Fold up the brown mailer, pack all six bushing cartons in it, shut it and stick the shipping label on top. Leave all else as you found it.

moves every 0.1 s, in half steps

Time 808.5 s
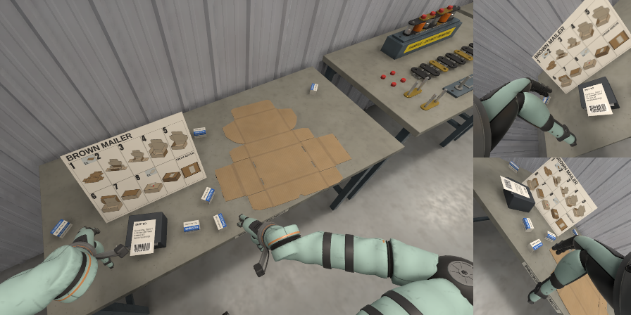C556 R506683302500600500437500578081t513490603i518589604m503589605e585611261 L411654286499600499563500422081t513510603i518411604m503410605e378588215

R499496497 L499496497
L500498496
L506504492498500495500
L515512488494500486500
L525520482490498477500e490518502
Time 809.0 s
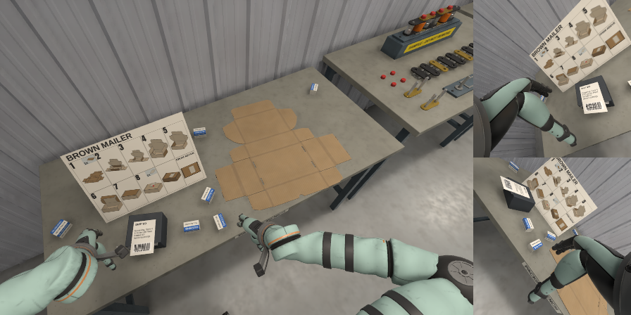C556 R506683302500600500437500578081t513490603i518589604m503589605e585611261 L413656285504600497562495422081t513510603i518411604m503410605e377589215

L538524475487498468500e487522500
L551526468484498458500e479534498
L560526463480496447500e474546498
L570518460478494439500e470550493
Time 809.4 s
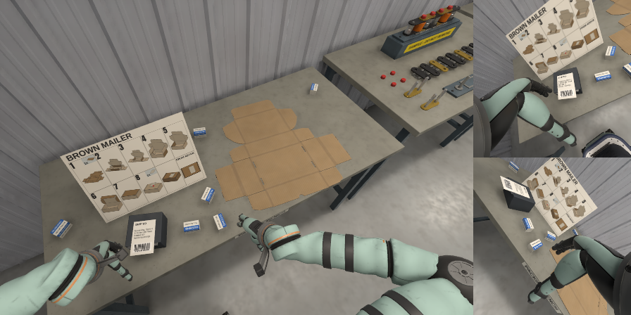C556 R506683302500600500437500578081t513490603i518589604m503589605e585611261 L425662279535592485558466426081t513510603i518411604m503410605e372596215

L578506457475492431500e469556491
L583490457473488421500e468564488
L583468462473482414500e466572483
L576442472471476408500e466578478
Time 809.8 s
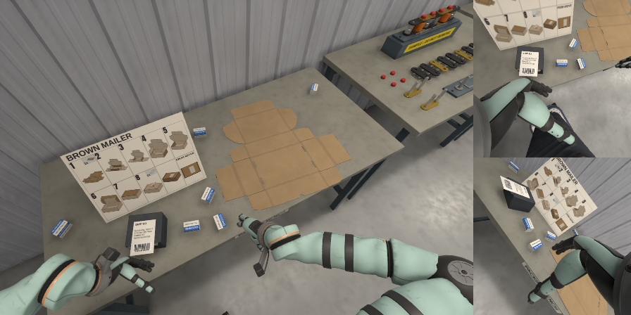C556 R506683302500600500437500578081t513490603i518589604m503589605e585611261 L445660270581554477533426441081t513510603i518411604m503410605e366609212

L557418485470470401500e467582472
L532398503468464396500e470586466
L501382523463456393500e475586462
L463374541460450391500e479584458
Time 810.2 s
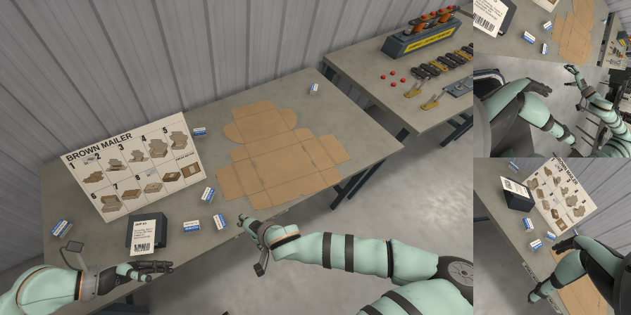C556 R505683302500600500437500578081t513490603i518589604m503589605e585611261 L454636272598478499479409464081t513510603i518411604m503410605e359626205

L422378554455444391500e482582452
L382396563449442390500e487580451
L347424565443442389500e491578448
L323460559437442391500e496574446
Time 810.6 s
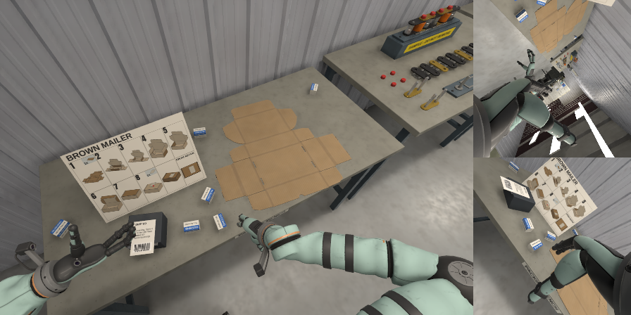C556 R506683302500600500437500578081t513490603i518589604m503589605e585611261 L428612287543427553426438474081t513510603i518411604m503410605e356641195

L312500545435446392500
L316540524431452394500e503566443
L330574502429460398500e504560441
L353600480429468402500e508558441
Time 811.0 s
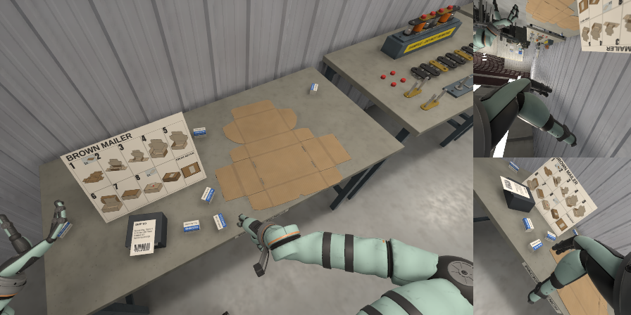C556 R505683302500600500437500578081t513490603i518589604m503589605e585611261 L386620295468463587408490462081t513510603i518411604m503410605e355654182

L381614461432472406500e511554440
L411620442433478411500e513548441
L438618428437486418500e515542440
L465610416440492424500e516536443
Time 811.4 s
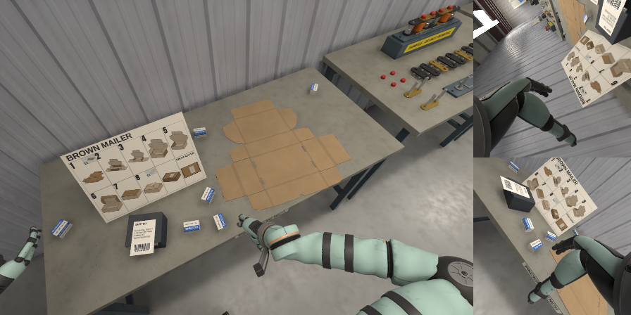C556 R505683302500600500437500578081t513490603i518589604m503589605e585611261 L365649283454536581421526444081t513510603i518411604m503410605e357664168

L483598410444496430500e515530445
L498586409447500437500e513524448
L508570407453504444500e514520451
R501498498 L513556410460506452500e515516454
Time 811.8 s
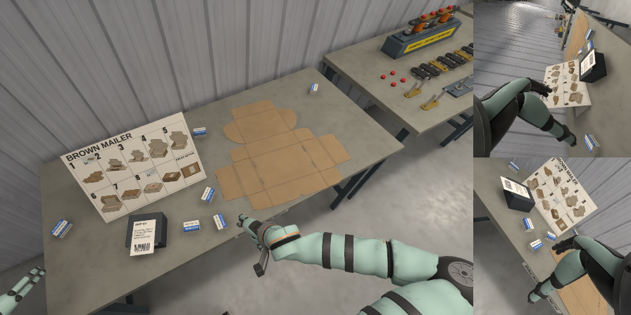C556 R505683302500600500437500578081t513490603i518589604m503589605e585611261 L365670263483580557437536431081t513510603i518411604m503410605e361670156

L516542416466508457500e512512459
L516530425470508462500e511508465
L515520436475508469500e510506472
L512512447481508476500e508504477
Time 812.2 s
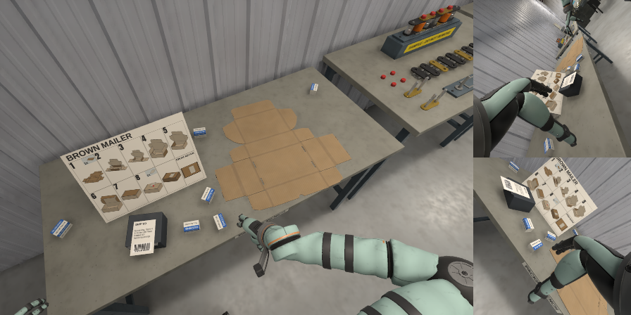C556 R505683302500600500437500578081t513490603i518589604m503589605e585611261 L369678246511592539444538426081t513510603i518411604m503410605e364672147

L510508458487506482500e505504482
L508504471490504488500e505502487
L504500484494502495500
hold
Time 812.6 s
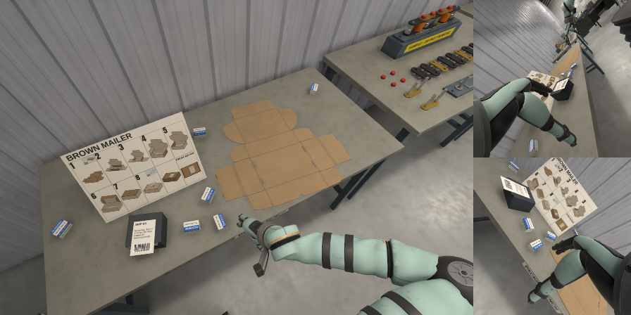C556 R505683302500600500437500578081t513490603i518589604m503589605e585611261 L371679239521593531445537425081t513510603i518411604m503410605e365673144

hold
hold
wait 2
L502496496
L503494495
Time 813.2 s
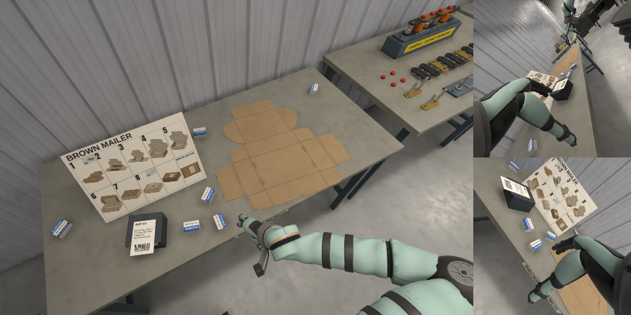C556 R505683302500600500437500578081t513490603i518589604m503589605e585611261 L371679239521593531445537425081t513510603i518411604m503410605e365673144

hold
hold
hold
R503496499
R506496505503500499500e503510495
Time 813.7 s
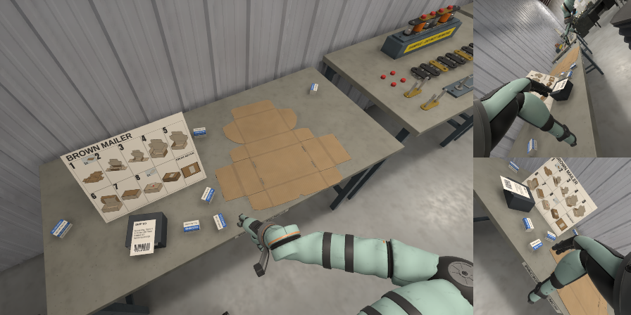C556 R506683302500600500437500578081t513490603i518589604m503589605e585611261 L371679239521593531445537425081t513510603i518411604m503410605e365672144

R511498514504500497500e506524492
R515500523502502496500e509534491
R518502530502500496500e507546490
R517504533502496496500e508562488
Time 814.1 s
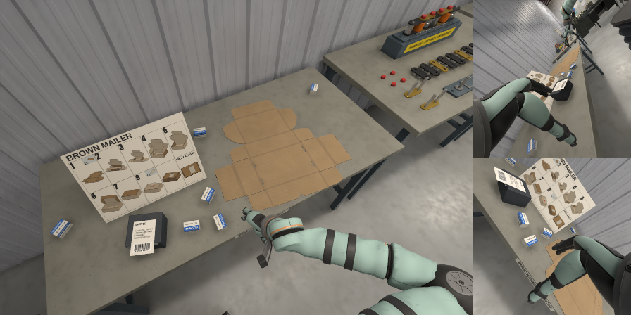C556 R509684308503600502437500578081t513490603i518589604m503589605e587618259 L371679239521593531445537425081t513510603i518411604m503410605e365673144

R510510532499492497500e504582493
R497518528495486502500e495596497
R476522519492478507500e480604508
R452522511490468511500e465610520
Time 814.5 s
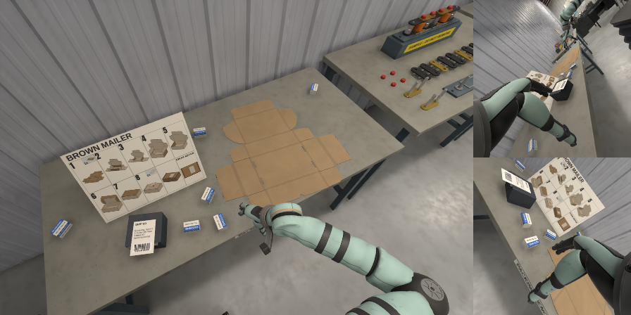C556 R506689314500600497427502568081t513490603i518589604m503589605e585639259 L371679239521593531445537425081t513510603i518411604m503410605e365673144

R424520503490456515500e447614533
R401514496493444521500e429608542
R383502487496436525500e413598550
R372488478501432528500e402584555
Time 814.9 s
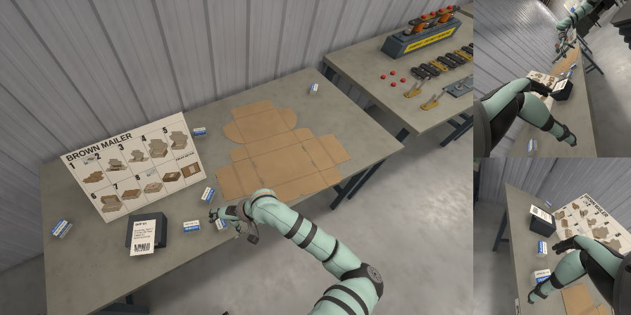C556 R482692312487599489405491529081t513490603i518589604m503589605e570662268 L371679239521593531445537425081t513510603i518411604m503410605e365672144

R369476470507432531500e397566555 L499498497
R377466463508434531500e399550551
R391460462509440530500e405534545
R410460465511450526500e418522536
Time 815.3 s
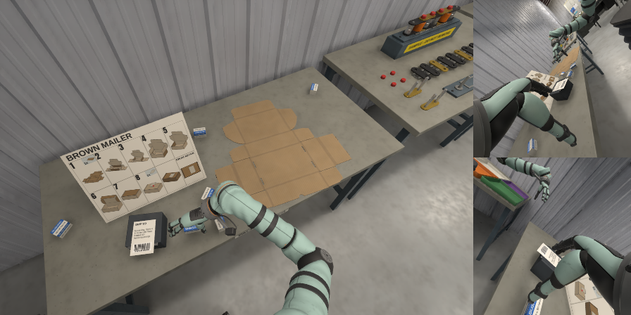C556 R455685305472595486407469480081t513490603i518589604m503589605e548674280 L371679239521593531445537425081t513510603i518411604m503410605e365673144

R432464469511460522500e434512527
R456474477508472515500
R478484486503486508500
R496494495501496503500
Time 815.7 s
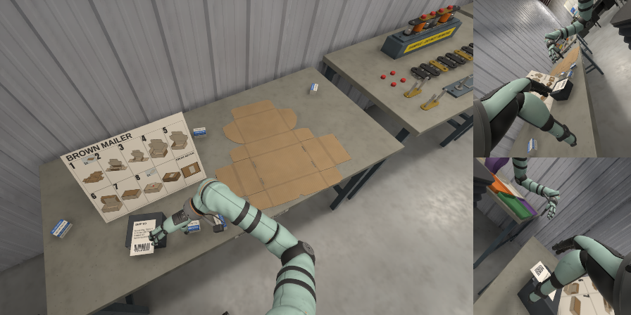C556 R446680301466593484415462463081t513490603i518589604m503589605e537675284 L371679239521593531445537425081t513510603i518411604m503410605e365672144

hold
R503498499
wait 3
R502496496
R502494496
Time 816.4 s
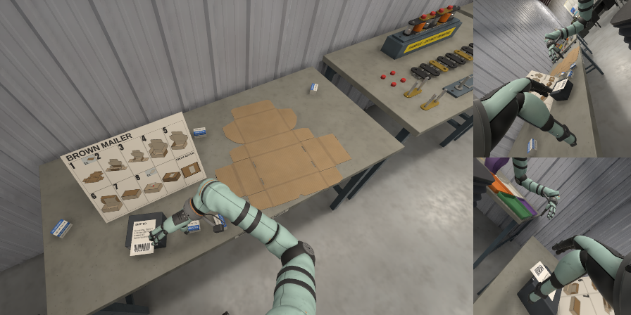C556 R446680301466593485415462463081t513490603i518589604m503589605e537675284 L371679239521593531445537425081t513510603i518411604m503410605e365672144

hold
hold
hold
B500496499
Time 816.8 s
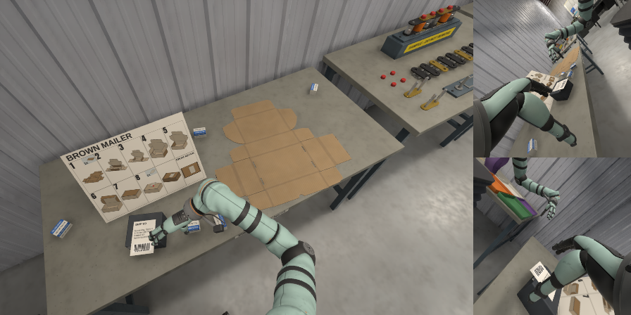C556 R446680301466593485415462463081t513490603i518589604m503589605e537675284 L371679239521593531445537425081t513510603i518411604m503410605e365672144

B501486496
B501475492
B502464488
B502454485
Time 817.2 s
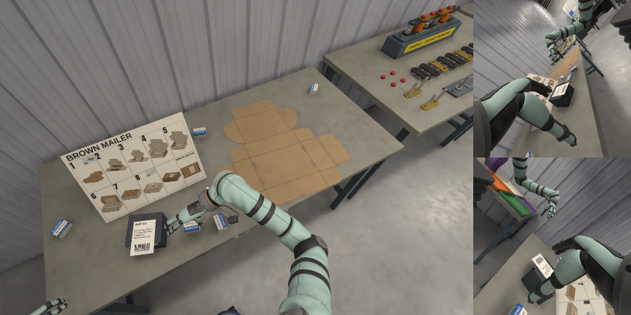C556 R458680310465593486414463465081t513490603i518589604m503589605e547675290 L382679250522593530443537427081t513510603i518411604m503410605e372673154

R509500505 B502446484
L504496500500500500500 B503440482
B503437480
B502438480
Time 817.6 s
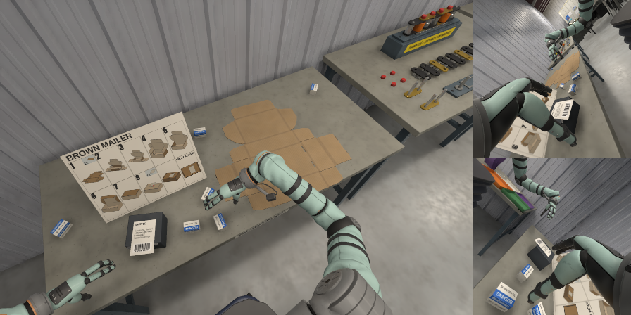C556 R486680329464593488412462470081t513490603i518589604m503589605e572675303 L406679274524593529439537430081t513510603i518411604m503410605e390673176

B502440481
B502444483
B502450485
B502459487
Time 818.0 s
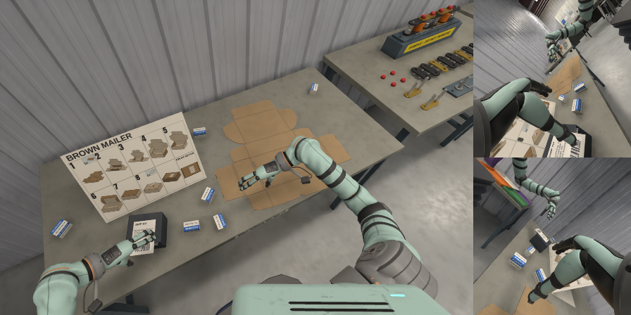C556 R512680343464592489411462475081t513490603i518589604m503589605e597675313 L429679293525593527435537433081t513510603i518411604m503410605e408673197

B502470490
B501482494
B501492498
B502492498
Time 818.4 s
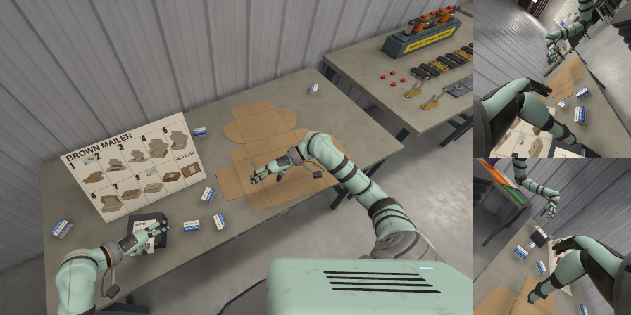C556 R519680347464593490410462476081t513490603i518589604m503589605e606675317 L436679298525593527434537435081t513510603i518411604m503410605e415673204

B504483494
B506471489
B509460485
B511451482
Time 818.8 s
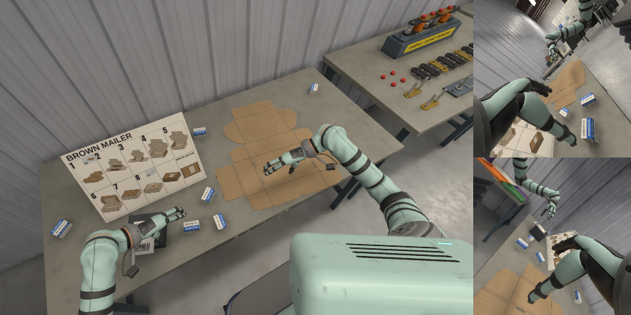C556 R534680358463593492410463480081t513490603i518589604m503589605e619675323 L449679312527593526432538437081t513510603i518411604m503410605e423673218

B512445480
B513441478
B514439477
B513440478
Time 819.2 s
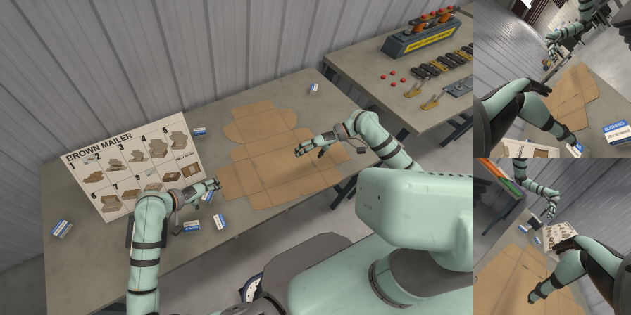C556 R563680376463593494408462486081t513490603i518589604m503589605e644675335 L475679335528593524428537442081t513510603i518411604m503410605e442673242

B513442479
B512448481
B510455484
B507465487
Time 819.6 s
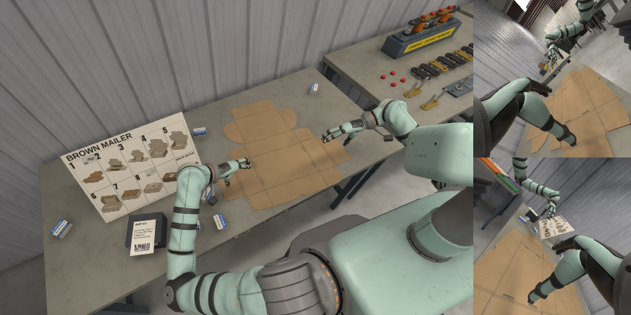C556 R587680388462592496408462491081t513490603i518589604m503589605e667675344 L496679352529593523425537445081t513510603i518411604m503410605e461673263

B505476491
B503488495
hold
hold
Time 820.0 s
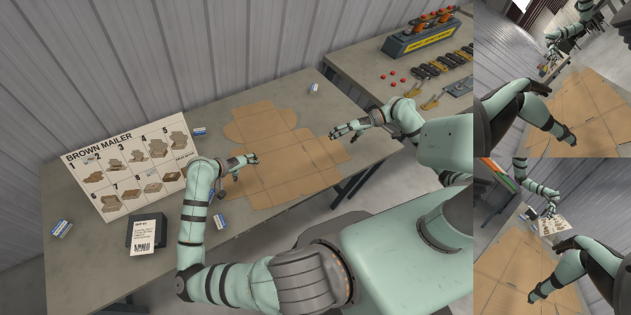C556 R593680391462593497408462492081t513490603i518589604m503589605e674675346 L502679357530593522424537447081t513510603i518411604m503410605e466672269

hold
hold
hold
hold
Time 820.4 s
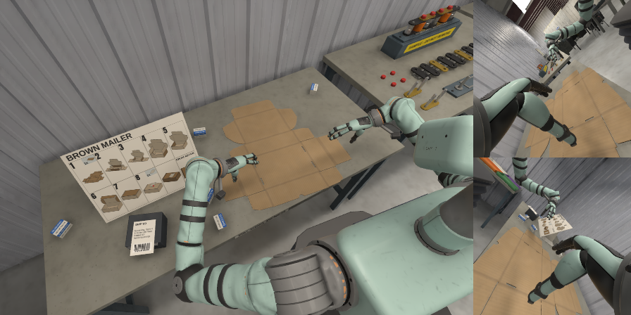C556 R593680391462593496408462492081t513490603i518589604m503589605e674675346 L502679357530593522424537447081t513510603i518411604m503410605e466673269

hold
hold
R499498497 L499500497
R501510498e524486510 L501512498e479488496
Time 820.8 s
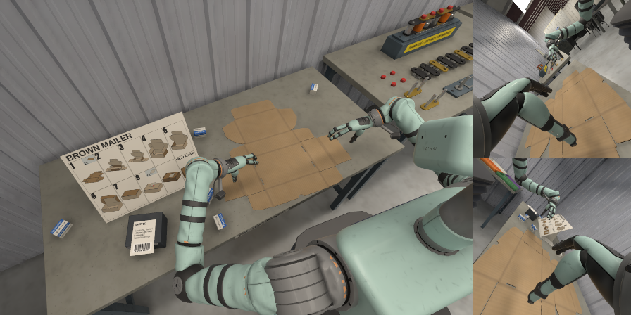C556 R593680391462593497408462492081t513490603i518589604m503589605e674675346 L502680357530593523424537447081t513510603i518411604m503410605e466673269

R501530498e542482519 L501528498e462486491
R500544500e539494520 L500542500498500499500e463500494
R500546500e531504518 L500546500e471510496
R501540498e526508516 L500542500e475512496
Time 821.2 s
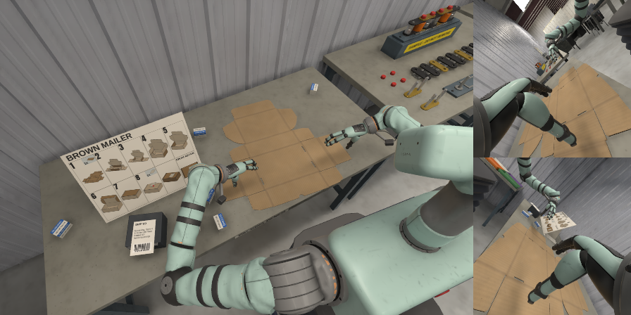C556 R593691391463593496408463492081t513490603i518589604m503590605e683674350 L502690357530593521424537446081t513510603i518411604m503410605e459672267

R502530496e521508516 L501530498502500501500e476512499
R502512496e517500515 L501512494e479502501
Re509492509 L500498496e488494501
R502494496 Le497494501
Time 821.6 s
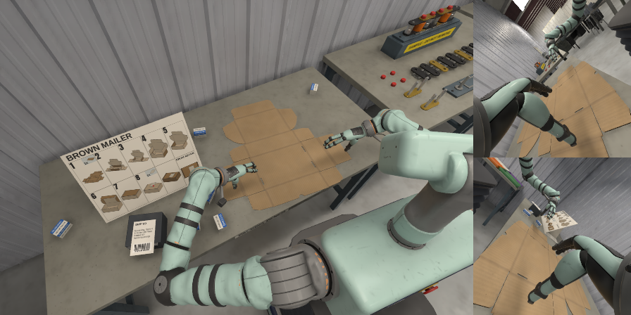C556 R593694391463593497408462492081t513490603i518589604m503590605e687673352 L502693357529593522424537447081t513510603i518411604m503410605e454672267

hold
hold
hold
R507524490t500505501i500495501m500494500 L509522491t500495501i500505501m500506500
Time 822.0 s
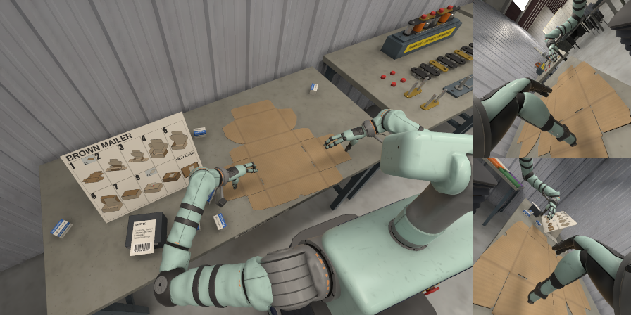C556 R593694391463593497408462492081t513490603i518589604m503589605e687673352 L502694357530593522424537447081t513510603i518411604m503410605e454672267

R515548481t500511501i500489501m500489500 L517548480t500489501i500511501m500511500
R521558473i500488501m500488500 L521562473503500499500i500512501m500512500
R523560469t500513500i500488500m500488500 L521568468t500487500i500512500m500512500
R521554473500502500500t500512500i500489500m500488500 L519558472500502500500t500488500i500511500m500512500
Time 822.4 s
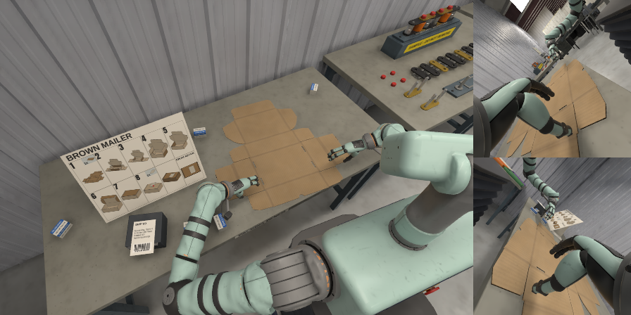C556 R598708385462592497408462492059t513503605i518574606m503575605e689679344 L507708351530592523424538447059t513497604i518425606m503424605e459680260

R516544479t500504500i500498500m500498500 L516542481t500495500i500502500m500502500
R508524488t501516499i500490499m500494499 L509522491t501483499i500510499m500506499
Rt500503500i500497500m500496500 Lt500497500i500503500m500504500
R501498498t500511499i500493499 L501498498t500489499i500508499
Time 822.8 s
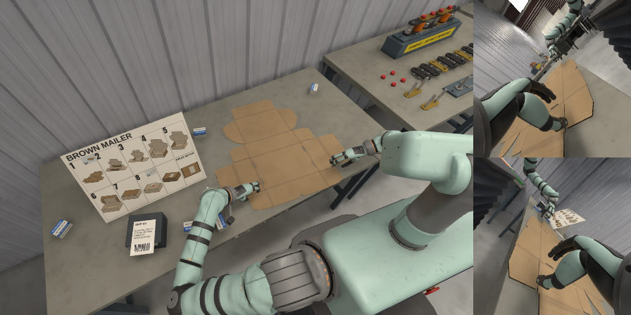C556 R599713383462592497408462493041t513514604i518567605m504569605e690681339 L508713350530593523424538448041t513486604i518433605m504431605e461683258

Rt500497500i500501500 Lt499504500i500499500
R502500496t500497500 L502500496
R505516494 L505516496
R508532493 L509532496
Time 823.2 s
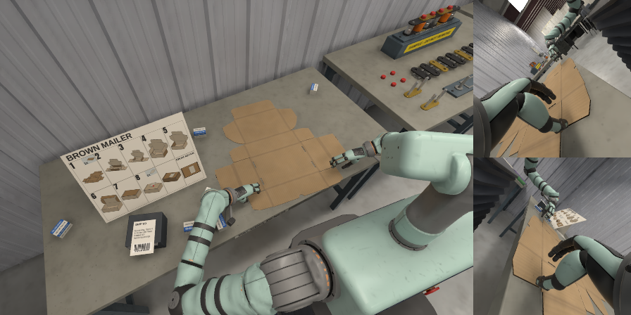C556 R600716383462593497408462493043t513512604i518567605m504567605e690682338 L509715349530593523424538448043t512489604i518433605m504433605e462684258

R501534494 L510532498
R492526494 L511524501
R488514494 L514512503
R486506493 L516504504
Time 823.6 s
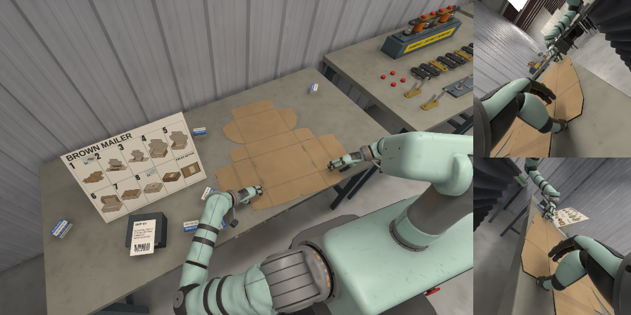C556 R599720381462593497408462493043t512512604i518567605m504567605e688685337 L512719350530593523423537448043t511488604i518433605m504433605e464687259

R483506493 L517502507
R483504493 L516500508t502501501
R488500494t501500501 L512498506
R490496497 L509494505t503496501
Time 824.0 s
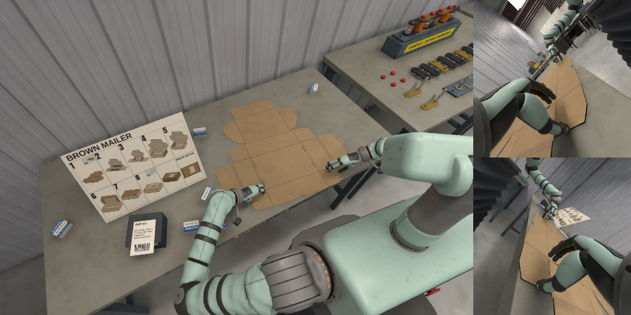C556 R596719380463593497407463493048t510507604i518567605m504567605e687685338 L514718351529593522423537448050t511495604i518433605m504433605e464687261

R492490498t503504501 L508490502t504494500
R490484497t503506500 L509484500t504491500
R489476494t504509500 L509478500t504489500
R488472492t504512500 L511474501t504487500
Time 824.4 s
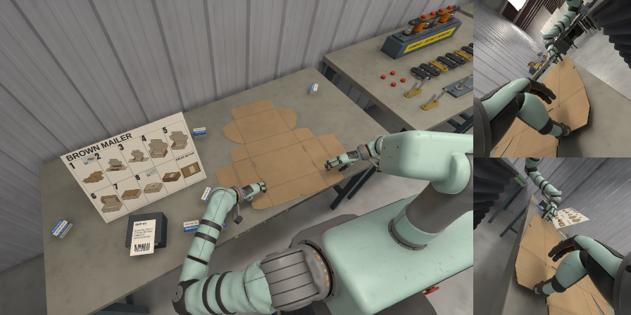C556 R595716380463593497407463493054t510501604i518567605m504567605e687685339 L515716351529593522423537448053t511498604i518433605m504433605e464686261

R488470492t505515500 L514472503t504485500
R486470493t505518500 L515470506t505482499
R482472491t506521500 L519468507t505479499
R479472489t507523499 L521470507t506477499
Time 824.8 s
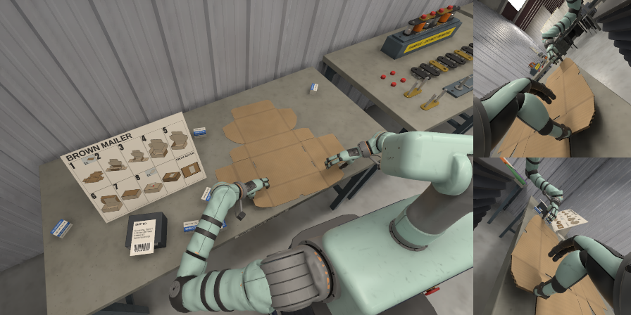C556 R593710379464593497407464492055t509499604i518567605m504567605e688682342 L518709352529593522423536448055t511500604i518433605m504433605e462684264

R474474489t508526499 L526474507t506474498
R469478486t508528498 L531476509t506473498
R465484484t509530497 L532480512t507471497
R463490485t510532497 L534488513t507469496e514520521
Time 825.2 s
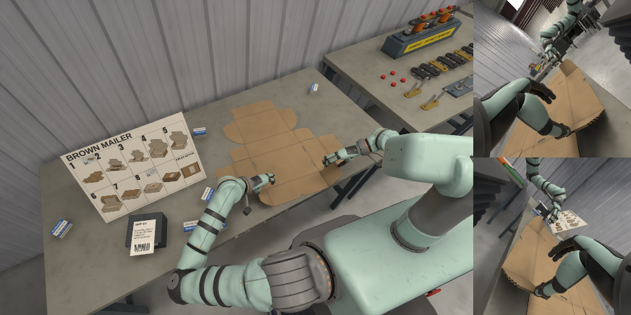C556 R588704377465594498407465492054t508501604i518567605m504567605e687680346 L522703354528594522422535448052t511497604i518433605m504433605e460682269

R460502486t512534496 L537502515t508469496
R455516483t512534495 L543516518t508470495
R444534482t514534494e460554490 L549536523
R496502507498500499500e501500498 L488498505498500499500t503500502
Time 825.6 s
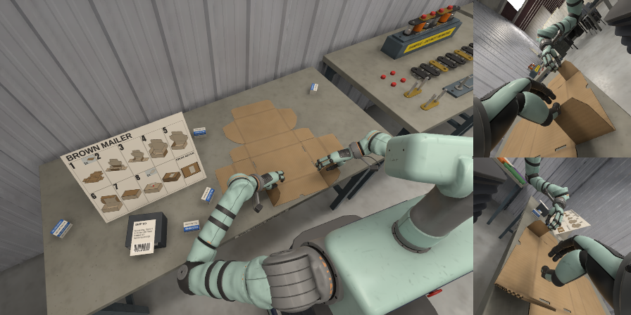C556 R581705375466594497406466493022t518533600i518567605m504567605e682683349 L531705357529593521423536447015t519460596i518433605m504433605e464687275

R518470514t502496502 L463480492t500510505
Rt495480505 Lt498516506
Rt493477505 Lt497517505
Rt494483503 L505494496502500501500t496518504
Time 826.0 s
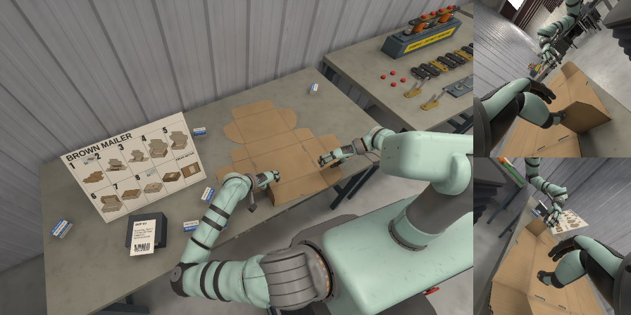C556 R584701376467594498406467493038t515517604i518567605m504567605e684679350 L526702355528594521423535447033t517478604i518433605m504433605e461683273

Lt496516502
R499500502 Lt497509500
Rt499498500
L499498497t499500499
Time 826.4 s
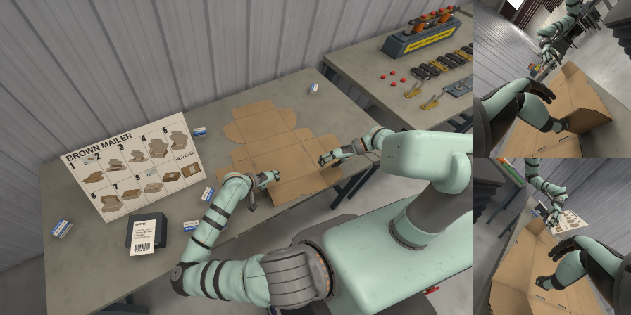C556 R583702376466594498406466493044t513511604i518567605m504567605e684679350 L526702356528594521422535447045t514490605i518433605m504433605e461683273

hold
hold
hold
R514494503499500506500 L492488494501500498500
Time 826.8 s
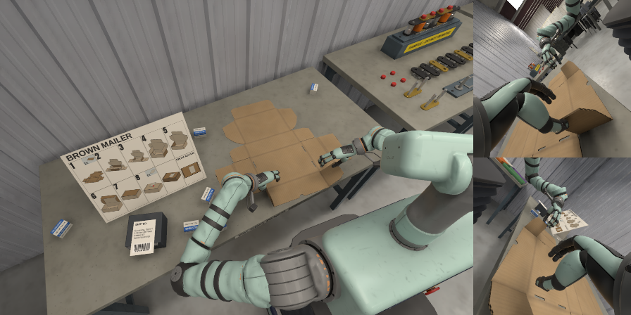C556 R584701376466594498406466493044t513511604i518567605m504567605e684679350 L526702356528594521423535447044t513489604i518433605m504433605e461683273

R529492508499498511500 L482478486502498496500
R545500512499498506500 L465488480502498496500
R554512517 L451506477
R552528518 L449530480
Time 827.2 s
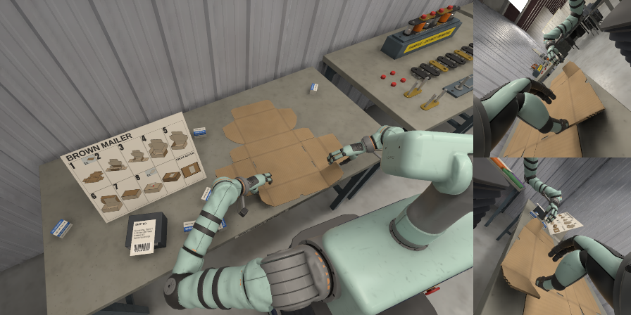C556 R594703380462592497408462492044t513511604i518567605m504567605e690677344 L517702352530593523424537447044t513489604i518433605m504433605e459680265

R544542516 L458546485
R526546511 L473550491
R509544505 L487546495
R498536499 L497536496
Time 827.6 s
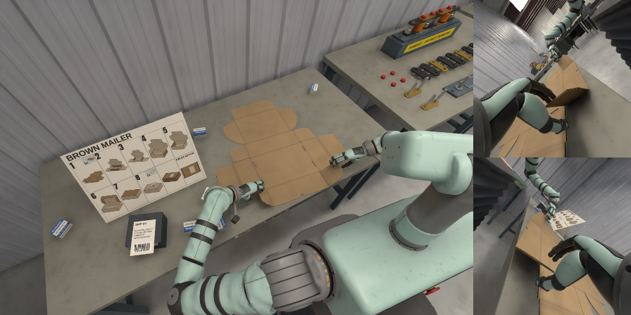C556 R598713382462592497408461492044t513511604i518567605m504567605e690681339 L512712350530593522424538447044t513489604i518433605m504433605e461683260

R496524495 L505524496
R497510496 L505510496
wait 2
R501498498
hold
